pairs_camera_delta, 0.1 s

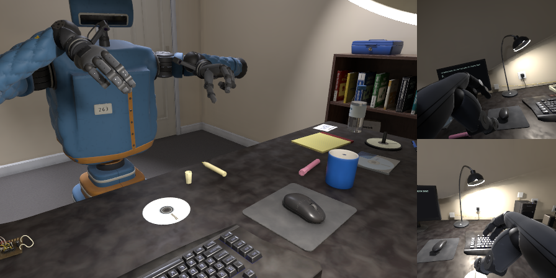R -192 -124 657, 65 72 25, 27 9 -96, 50, tips 17 14 124, 27 80 125, 6 81 124, -13 40 66. L 40 -137 854, 14 91 -39, -75 35 56, 26, tips 17 -17 124, 26 -75 125, 6 -44 75, -13 -40 67. Camera 407, -1 -94 -33

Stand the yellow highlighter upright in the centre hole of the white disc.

R: position x=+19 y=+25 z=+22 rotation rx=-1.1 ry=-6.4 rz=+3.0 grip=-11 thumb thumb_x=+0 thumb_y=+9 thumb_z=-1 index index_x=+0 index_y=-5 index_z=+0 middle middle_x=+0 middle_y=-5 middle_z=+0 ring ring_x=+0 ring_y=+0 ring_z=-1 | L: position x=-2 y=+23 z=+6 rotation rx=+4.1 ry=+11.1 rz=-6.0 grip=-2 thumb thumb_x=+0 thumb_y=+2 thumb_z=+0 index index_x=+0 index_y=+2 index_z=+0 middle middle_x=+0 middle_y=+1 middle_z=+0 ring ring_x=+0 ring_y=+0 ring_z=+0
